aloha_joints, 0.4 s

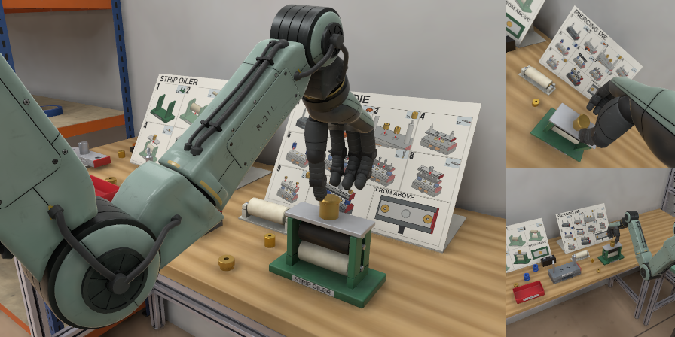R joints 13 18 111 6 -93 -8, 646 -85 177, 0 0 -100, 100 -3 0, 45, tips 19 24 149, 27 88 150, 5 88 150, -16 89 145. Torso joints 741. Base. Camera 45 -358 428, 77 55 -33, 57 -82 -1
[0.222, 0.322, 1.929, 0.112, -1.617, -0.145, 0.39, 0.019, 0.024, 0.149, 0.027, 0.088, 0.150, 0.005, 0.088, 0.150, -0.016, 0.089, 0.145, 0.741, 0.000, 0.000, 0.000]

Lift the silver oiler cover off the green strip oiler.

[0.218, 0.286, 1.885, 0.109, -1.535, -0.151, 0.39, 0.020, 0.024, 0.149, 0.027, 0.088, 0.151, 0.005, 0.088, 0.150, -0.016, 0.089, 0.145, 0.741, 0.000, 0.000, 0.000]
